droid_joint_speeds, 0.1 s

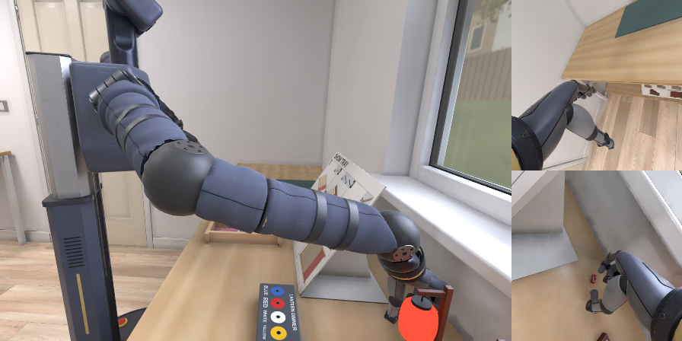R joints 40 69 -53 64 98 -40 -33, 554 -564 33, 1 -4 -100, 98 22 0, 23, tips 17 21 106, 17 73 108, 6 44 74, -10 40 66, -21 39 60. L joints 36 133 -80 138 29 -19 83, 264 496 164, 0 0 -100, -94 -35 0, 96, tips 15 12 123, 21 -106 124, 4 -106 126, -12 -107 122, -28 -104 103. Torso joints 673. Base. Camera 147 -855 408, 32 92 -24, 94 -33 2

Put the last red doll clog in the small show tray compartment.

[0.13, -0.20, 0.03, -0.32, -0.01, -0.11, -0.18, 0.76, 0.000, 0.000, 0.000, 0.000, 0.000, 0.000, 0.000, 0.000, 0.000, 0.000, 0.000, 0.000, 0.000, 0.000, 0.000, 0.00, 0.00, 0.00, 0.00, 0.00, 0.00, 0.00, 0.00, 0.000, 0.000, 0.000, 0.000, 0.000, 0.000, 0.000, 0.000, 0.000, 0.000, 0.000, 0.000, 0.000, 0.000, 0.000, 0.000, 0.000, 0.000, 0.00]
